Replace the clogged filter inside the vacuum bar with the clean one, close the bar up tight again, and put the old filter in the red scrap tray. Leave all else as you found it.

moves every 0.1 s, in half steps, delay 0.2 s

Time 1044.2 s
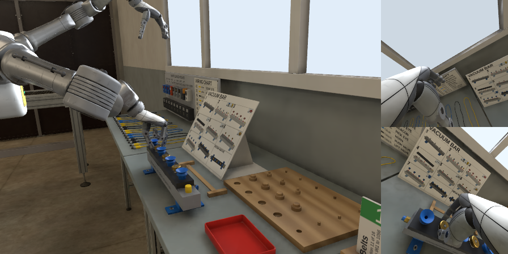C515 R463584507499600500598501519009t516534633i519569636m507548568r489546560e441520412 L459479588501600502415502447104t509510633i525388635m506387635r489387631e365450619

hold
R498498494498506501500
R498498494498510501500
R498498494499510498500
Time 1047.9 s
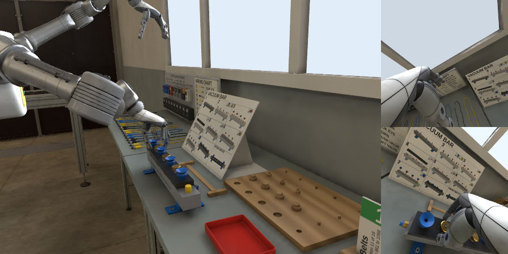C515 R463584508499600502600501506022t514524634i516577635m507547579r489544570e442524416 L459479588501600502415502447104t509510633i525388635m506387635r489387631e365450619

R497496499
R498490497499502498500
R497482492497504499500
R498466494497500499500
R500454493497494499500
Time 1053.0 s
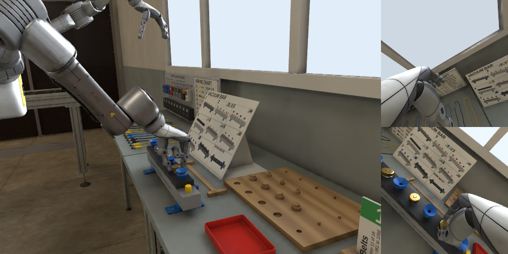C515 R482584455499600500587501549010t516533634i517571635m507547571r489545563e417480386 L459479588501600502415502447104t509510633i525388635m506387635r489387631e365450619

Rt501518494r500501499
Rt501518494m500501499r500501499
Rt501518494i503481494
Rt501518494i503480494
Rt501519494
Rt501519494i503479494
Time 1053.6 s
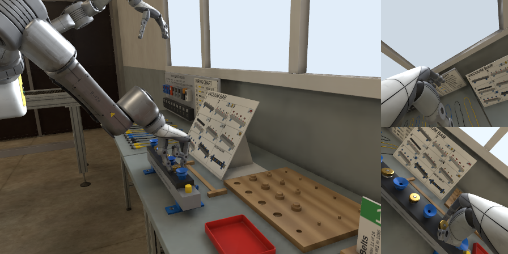C515 R482584455499600500587501549010t516533634i516571635m507548568r489546560e417480386 L459479588501600502415502447104t509510633i525388635m506387635r489387631e365450619

Rt502520493i504479493
R497498499500504500500t502521493i504478493
R496498501500508500500t502521493
R496496501500510500500t502522493
R497496499500510500500t501514496i501485496m500501499
R497496499499510498500t501513496i501486496
R496496501499510498500t501516495i501484495
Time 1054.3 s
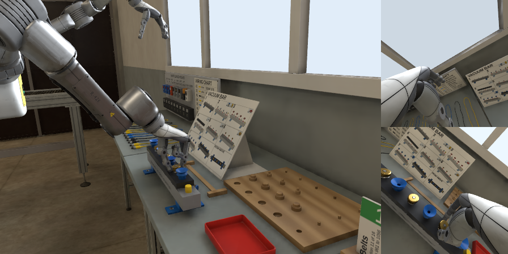C515 R483584455499600500590501544010t516533634i517571635m507548568r489546560e417480386 L459479588501600502415502447104t509510633i525388635m506387635r489387631e365450619

R496498501500510500500t501516495i502483495
R496498501500508500500t501512497i502488497
R496496501500506500500t501515496i502485496
Rt501518495i502482495
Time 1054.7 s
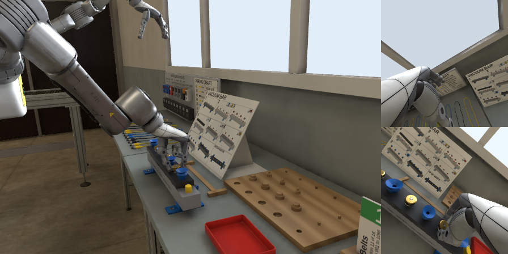C515 R483584455499600500593501538011t516533634i516571635m507549567r489546560e417481386 L459479588501600502415502447104t509510633i525388635m506387635r489387631e365450619

Rt502520493i503479493
Rt502522492i504477492
Rt502525491i504475491
Rt502526490i504473490
R496496501500502500500t502526490
R497496499500506500500t502526490
R497496499500510500500t502526490
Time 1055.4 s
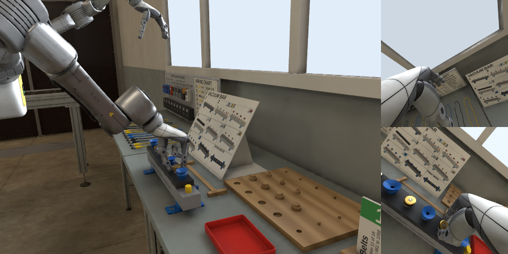C515 R482584455499600500593501536010t516534634i516571635m507549567r489546560e417481386 L459479588501600502415502447104t509510633i525388635m506387635r489387631e365450619

R497496499499510498500t502526490
R496496501499510498500t502526490
R496496501500510500500t502526490
R497496499500510500500t502526490e508502504
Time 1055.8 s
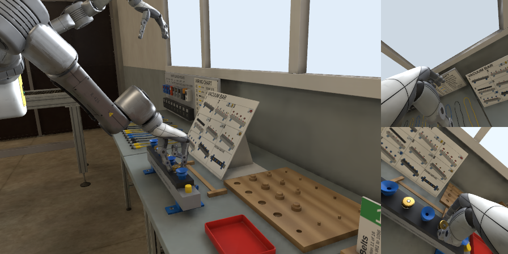C515 R483584455499600500595501530010t516534634i516571635m507549567r489546560e418482386 L459479588501600502415502447104t509510633i525388635m506387635r489387631e365450619

R497496499500512500500t502526490
Rt502526490
R496498501t502526490
R496498501500502500500t502526490
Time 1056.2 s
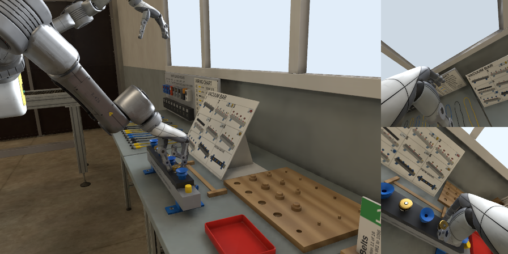C515 R483584455499600500597501524010t516533634i516570635m507549567r489546560e418482386 L459479588501600502415502447104t509510633i525388635m506387635r489387631e365449619

Rt502526490
Rt502526490
R496496498500504500500t502526490
R496498498500508500500t502526490
R496498498499510498500t502526490
R496498501499510498500t502526490
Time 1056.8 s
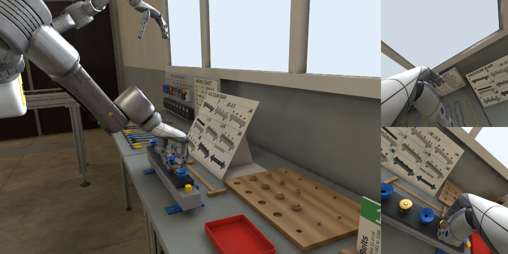C515 R483584455499600501597501523010t516534634i516571635m507549567r489546560e419482386 L459479588501600502415502447104t509510633i525388635m506387635r489387631e365449619

R496498501500512500500t502526490
R496498498500512500500t502526490
R497498495500512500500t502525491
R497496495500510500500t502525491
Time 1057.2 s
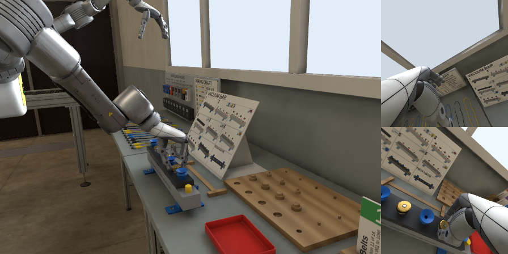C515 R482584456499600501599501516009t516534634i516571635m507549567r489546560e419483386 L459479588501600502415502447104t509510633i525388635m506387635r489387631e365449619

R497496495498508501500t502525491
Rt502525491
Rt501524491
Rt501524491
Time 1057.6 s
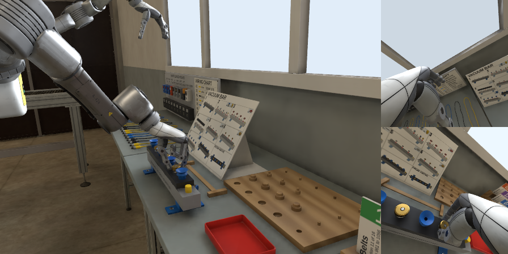C515 R483584456499600501599501510009t516534634i516571635m507549567r489546560e420484387 L459479588501600502415502447104t509510633i525388635m506387635r489387631e365449619

Rt501524491
R497498495499504498500t501524491
R497498495499508498500t501524491
R495498493500510500500t501524491
R495498493500510500500t501524491
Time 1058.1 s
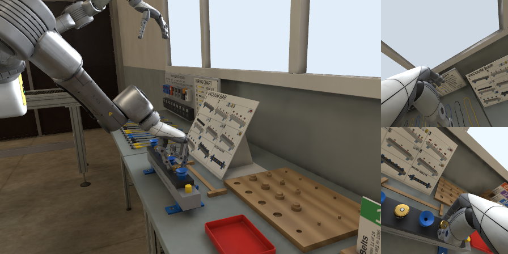C515 R483584456500600501600500508009t516535634i516570635m507549567r489546560e420485387 L459479588501600502415502447104t509510633i525388635m506387635r489387631e365449619

R495498493500512500500t501524491
R495498493498512501500t501524491
R495498493498512501500t501524491
R497496492497512499500t501524491
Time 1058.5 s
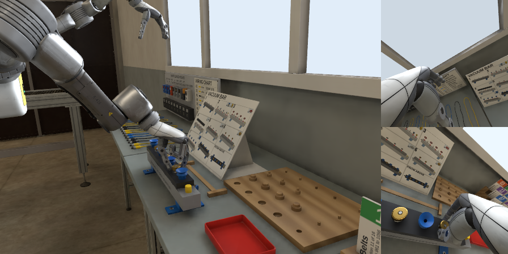C515 R483584456499600501600501501009t516535634i516570635m507549567r489546560e420486387 L459479588501600502415502447104t509510633i525388635m506387635r489387631e365449619

Rt501524491
Rt501524491
R495498493500504500500t501524491
Rt501524491
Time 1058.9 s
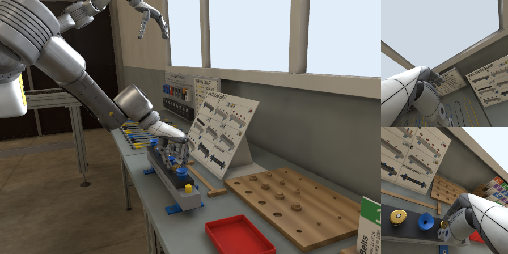C515 R483584456499600501600501497009t516534634i516570635m507549567r489546560e421487387 L459479588501600502415502447104t509510633i525388635m506387635r489387631e365449619

Rt501524491
Rt501524491
R497498499500500500500t501524491
Rt501524491
Rt501524491i505474490
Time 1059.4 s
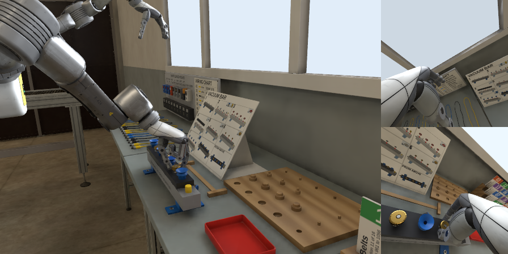C515 R483584457499600501600501496009t516535634i516570635m507549567r489546560e421487387 L459479588501600502415502447104t509510633i525388635m506387635r489387631e365449619

Rt501524491
R497498499500500500500t500524491
Rt500524491
Rt501524491
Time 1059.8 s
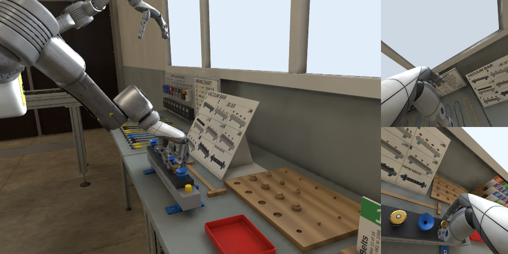C515 R483584456499600502600501497008t516535634i519569635m507549567r489546560e421487387 L459479588501600502415502447104t509510633i525388635m506387635r489387631e365449619

Rt501524491
Rt501517495i501482494
Rt500505499i500495499
Rt500499500i500501500
hold
R497498502i500501500
Rt500500499
Rt500497500i501503500
Rt499492500i500507500m500499504r500499504
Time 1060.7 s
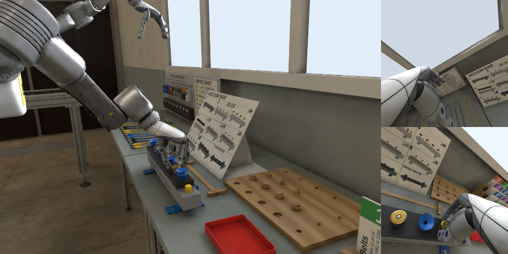C515 R483584457499600502600501497012t516532634i519571636m507549567r489546560e421487387 L459479588501600502415502447104t509510633i525388635m506387635r489387631e365449619

Ri498506500m500498508r500497507
Ri497503500m499499509r500498508
Ri498499500m499499508r500499506
Ri499499500r500500504
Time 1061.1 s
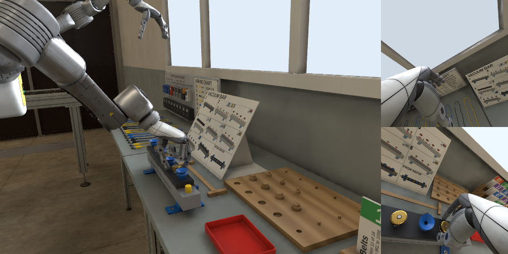C515 R483584457499600502600501497021t514525634i518578636m507547574r489544567e421487387 L459479588501600502415502447104t509510633i525388635m506387635r489387631e365449619

Rm500500502
Rm500500502r500500502
hold
R497496499t500501501i499499500
R497494495497502499500t500503500i500495499
R496492491t501508499i501491498m500500497r500500497
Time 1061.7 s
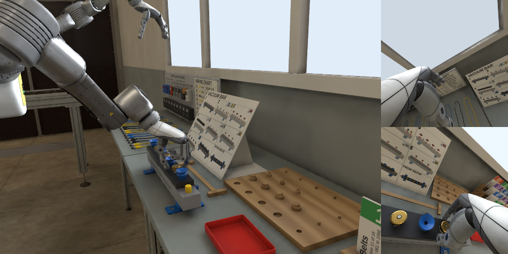C515 R483584457499600502600501497021t514524634i517577636m507547580r489544571e421487387 L459479588501600502415502447104t509510633i525388635m506387635r489387631e365449619

R495488493t500500499i499500500m500501500r500499500
R496484498t499498500i499503500
R496478501r500500502
R498474501i500501500m500500501
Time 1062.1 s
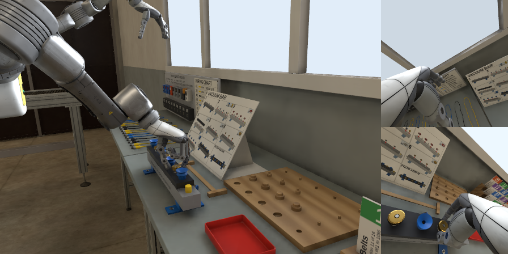C515 R483583455499600501600501496016t515528633i516575635m507547579r489543570e420485387 L459479588501600502415502447104t509510633i525388635m506387635r489387631e365449619

R499472503500502500500
R499470506498504501500
R501468509496506501500
R507470514492510503500
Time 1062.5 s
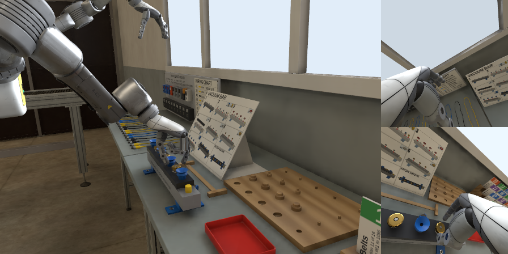C515 R483578456499600501600501495020t514525634i516576635m507547580r489544572e420482387 L459479588501600502415502447104t509510633i525388635m506387635r489387631e365449619

R515480521489514502500
R521490527488516504500
R527498532483520504500
R529500536482522505500
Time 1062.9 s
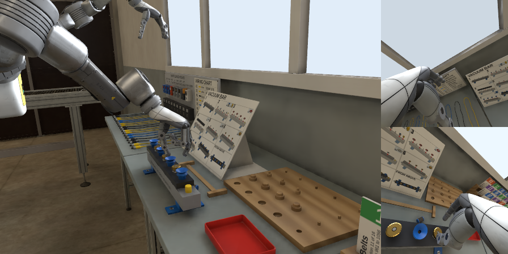C515 R485573459498600495599502487020t514525634i516576635m507547580r489544572e425487390 L459479588501600502415502447104t509510633i525388635m506387635r489387631e365449619

R529500538482524505500
R529500538482526505500
R529502538480526506500
R528508537479526505500
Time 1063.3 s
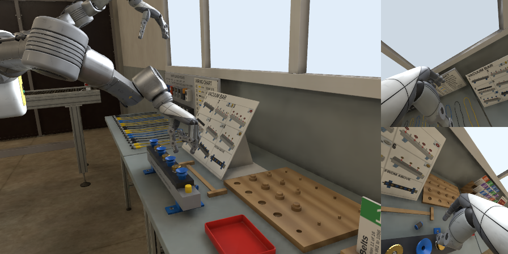C515 R491574465492598485596504471020t514525634i516576635m507547580r489544572e436502401 L460479588501600502415502447104t509510633i525388635m506387635r489387631e365449619

R522522531479524505500
R516534523481524504500
R507542514483522504500e528542566
R503542508485518503500
